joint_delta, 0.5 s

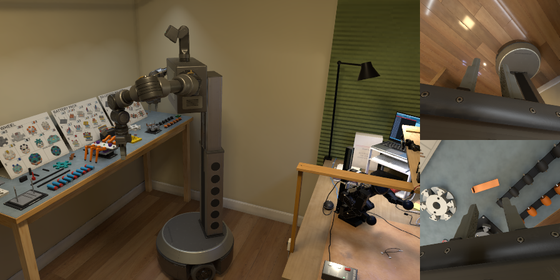R joints 97 113 -118 116 -67 -24 -17, 189 -654 133, 7 -20 -98, -96 -29 -1, 42. L joints 106 52 -123 116 -67 0 -39, 447 371 200, 0 0 -100, -17 -99 0, 34. Torso joints 886. Base. Camera 444 2007 900, -25 -90 -36, -96 26 0

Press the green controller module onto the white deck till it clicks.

R480605547324495531543500 L505500501502496504502500 T496 B500500500
